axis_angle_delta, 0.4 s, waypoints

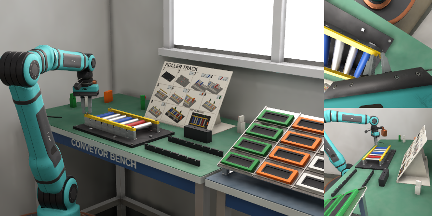R 289 234 902, 1 0 -100, -84 54 0, 17. Base. Camera -496 -1936 1508, 46 85 -25, 88 -48 -1

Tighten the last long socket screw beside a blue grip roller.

position: 0.0 0.0 0.0; rotation: 0.00 0.00 1.00 58.1
base: 0.0 0.0 0.0
